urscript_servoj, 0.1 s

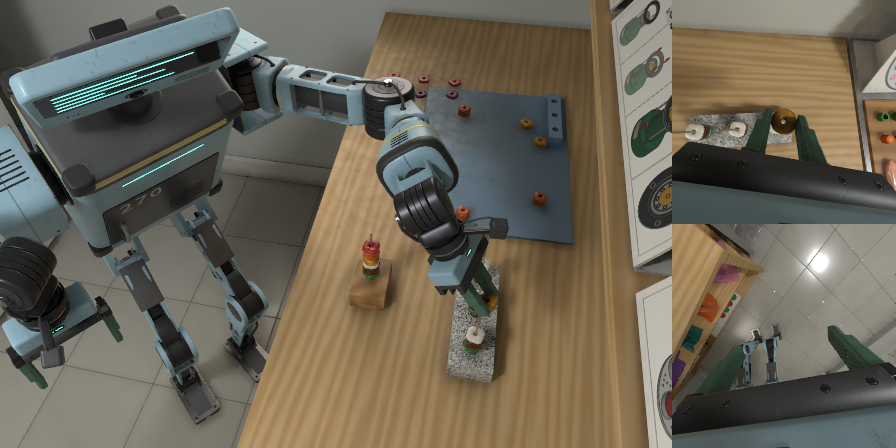R joints 4 133 39 113 128 -81 43, 431 -291 243, 0 0 -100, 0 -100 0, 110. L joints 126 28 -85 65 -118 84 61, 739 267 204, 52 23 -82, 41 -91 0, 31. Torso joints 382. Base. Camera 1048 -246 1055, -53 38 -76, 62 78 -4
servoj([0.0654, 2.3193, 0.6795, 1.9646, 2.2258, -1.4140, 0.7541]) # right
rq_move(0) # right
servoj([2.2046, 0.4836, -1.4791, 1.1391, -2.0638, 1.4595, 1.0652]) # left
rq_move(183) # left
set_torso([0.382])
set_base([0.000, 0.000, 0.0000])

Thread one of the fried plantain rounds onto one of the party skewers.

servoj([2.2015, 0.4875, -1.4799, 1.1482, -2.0655, 1.4591, 1.0713]) # left
rq_move(202) # left
set_base([0.000, 0.000, 0.0001])
